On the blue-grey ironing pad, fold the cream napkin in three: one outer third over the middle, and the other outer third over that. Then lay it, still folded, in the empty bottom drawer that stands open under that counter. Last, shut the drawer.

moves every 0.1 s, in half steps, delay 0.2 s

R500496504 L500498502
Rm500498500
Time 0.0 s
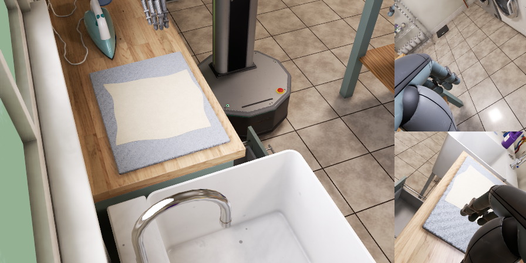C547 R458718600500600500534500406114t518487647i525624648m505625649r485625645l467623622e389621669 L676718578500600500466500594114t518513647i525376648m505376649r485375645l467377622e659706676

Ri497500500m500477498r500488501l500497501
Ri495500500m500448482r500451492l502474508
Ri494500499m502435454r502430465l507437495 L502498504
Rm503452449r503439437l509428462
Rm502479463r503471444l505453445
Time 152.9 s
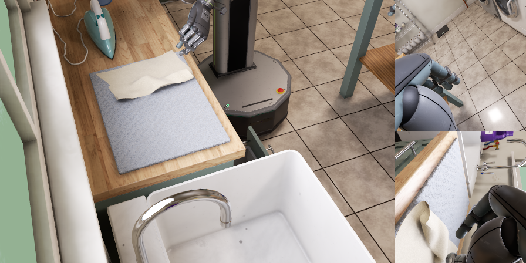C547 R480728561427565479526498403014t518533648i518578649m508552588r488548578l475547571e475726665 L676718578500600500466500594114t518513647i525376648m505376649r485375645l467377622e659706676

R541538511503462534500
R542554505503462534500
R532570498503462534500
R515574491502464532500
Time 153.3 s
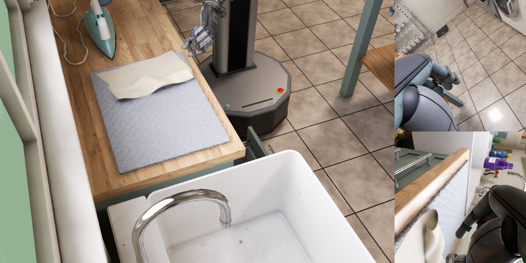C547 R486731562422552464545506411014t518533648i518578649m508552588r488548578l475547571e484729676 L676718579500600500466500594114t518513647i525376648m505376649r485375645l467377622e659706676

R503558490502474524500
hold
hold
R498504500
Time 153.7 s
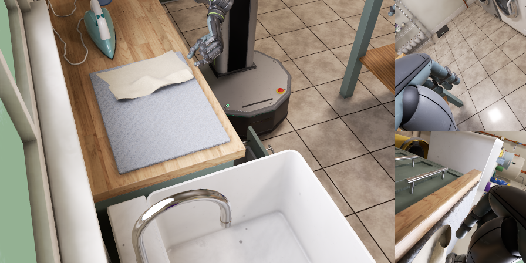C547 R490741561422538451558516420014t518533648i518578649m508552588r488548578l475547571e487730684 L676718579500600500466500594114t518513647i525376648m505376649r485375645l467377622e659706676

hold
hold
hold
hold
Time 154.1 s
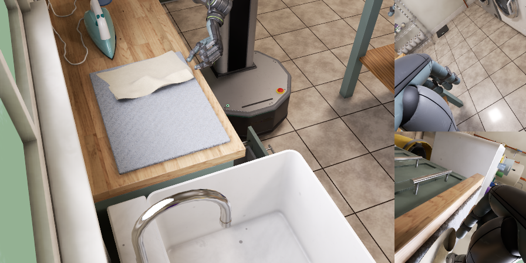C547 R490743560423537448560518422014t518533648i518578649m508552588r488548578l475547571e486730685 L676718578500600500466500594114t518513647i525376648m505376649r485375645l467377622e659706676

R498498500
hold
R498498500
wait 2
R490504495
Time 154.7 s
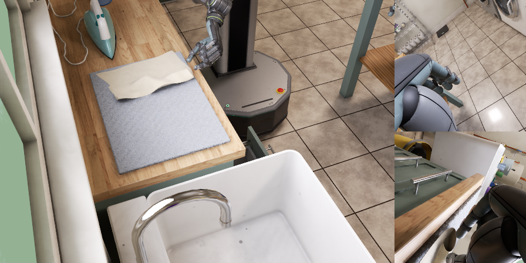C547 R490743560423537448560518422014t518533648i518578649m508552588r488548578l475547571e486730684 L676718578500600500466500594114t518513647i525376648m505376649r485375645l467377622e659706676

R479508488
R469510482
R464510481
R465508483
R465506485
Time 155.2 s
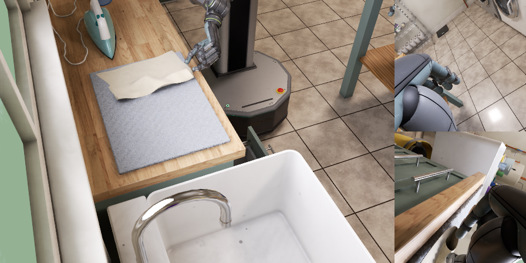C547 R488744558423537449560518422014t518533648i518578649m508552588r488548578l475547571e483729683 L676718578500600500466500594114t518513647i525376648m505376649r485375645l467377622e659706676

R469504488
R473504490
R479506492
R485508493
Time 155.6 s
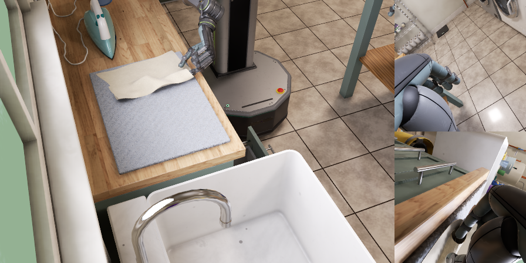C547 R482745555423537449560518422014t518533648i518578649m508552588r488548578l475547571e477728680 L676718578500600500466500594114t518513647i525376648m505376649r485375645l467377622e659706676

hold
hold
hold
hold
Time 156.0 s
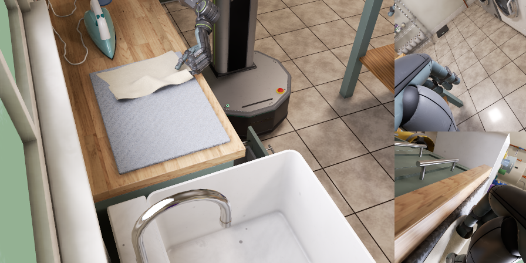C547 R479747554423537449560518422014t518533648i518578649m508552588r488548578l475547571e474727679 L676718578500600500466500594114t518513647i525376648m505376649r485375645l467377622e659706676

R500500502
R500502502
R499504508
R495502514
R494500521
R492498521
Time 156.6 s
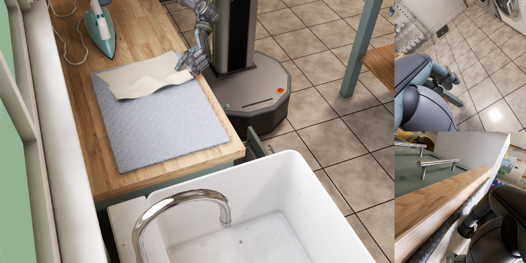C547 R479747554423537448560518422014t518533648i518578649m508552588r488548578l475547571e474727679 L676718578500600500466500594114t518513647i525376648m505376649r485375645l467377622e659706676

R492498523
R492498521
R495498516
hold
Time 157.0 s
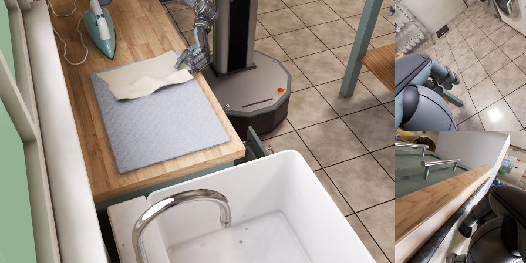C547 R478747557423537448560518422014t518533648i518578649m508552588r488548578l475547571e473728682 L676718578500600500466500594114t518513647i525376648m505376649r485375645l467377622e659706676

hold
hold
R497498508
R493498517
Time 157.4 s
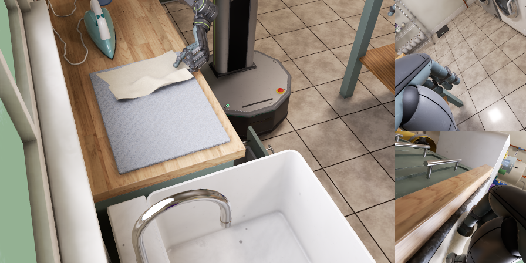C547 R478748558423537448560518422014t518533648i518578649m508552588r488548578l475547571e472728684 L676718578500600500466500594114t518513647i525376648m505376649r485375645l467377622e659706676

R492498523
R492498525
R492498525
R492498523
